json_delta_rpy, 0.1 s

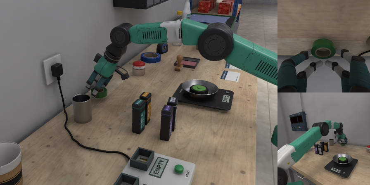R 647 -523 42, 36 -32 -88, 66 75 0, 56, tips 18 -37 147, 18 35 146, -18 11 143, -18 -10 143. Camera 851 391 484, -35 -82 -44, -92 38 1

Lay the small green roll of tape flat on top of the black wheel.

{"arm": {"position": {"x": -11.0, "y": 5.4, "z": 7.3}, "rotation": {"roll": 0.0, "pitch": 0.0, "yaw": -0.5}, "grip": 0.33, "thumb": {"thumb_x": 0.0, "thumb_y": -1.2, "thumb_z": 0.1}, "index": {"index_x": 0.0, "index_y": 2.1, "index_z": 1.0}, "middle": {"middle_x": 0.0, "middle_y": 1.3, "middle_z": 0.5}, "ring": {"ring_x": 0.0, "ring_y": -1.3, "ring_z": 0.5}}}
